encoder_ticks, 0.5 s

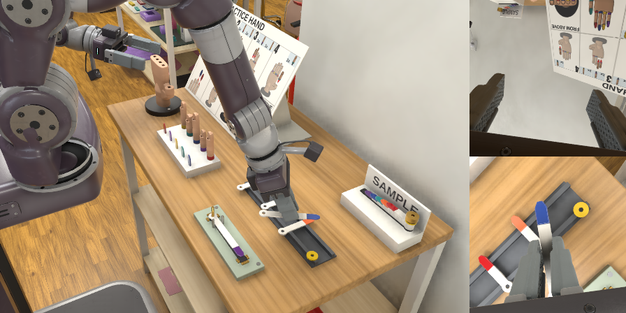R joints 14 11 59 91 76 -8 123, 437 -311 80, 32 -21 -92, -56 -83 0, 13. L joints 50 14 51 126 -89 -79 -9, 342 184 227, 74 -64 -18, 65 76 -3, 94. Torso joints 689. Base. Camera 44 -811 668, 38 71 -59, 88 -47 0
2204,2172,2717,3082,2913,1959,3447,13,2619,2208,2628,3480,1034,1145,1944,94,689,0,0,2048

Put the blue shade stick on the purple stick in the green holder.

2098,2193,2668,3150,3121,1845,3576,6,2619,2208,2628,3480,1034,1145,1944,94,689,0,0,2048
